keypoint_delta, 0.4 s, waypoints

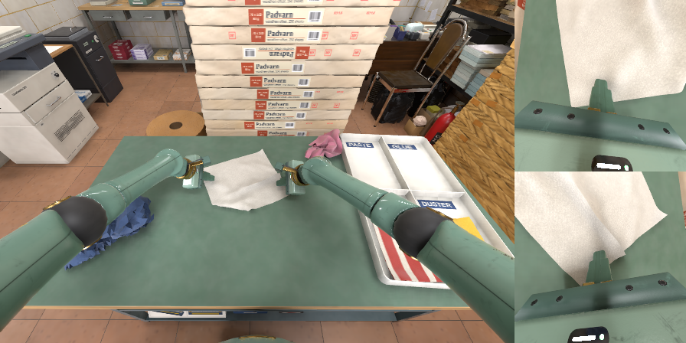R 86 615 496, -42 80 42, 0 -46 89, 0. L -178 615 521, 42 81 41, 0 45 -89, 0. Base. Head 0 48. Camera 1453, 0 74 67, 100 0 0

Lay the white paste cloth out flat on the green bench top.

R504501475500502493500503494 L503499469500502496500503496 B500500500 E500500
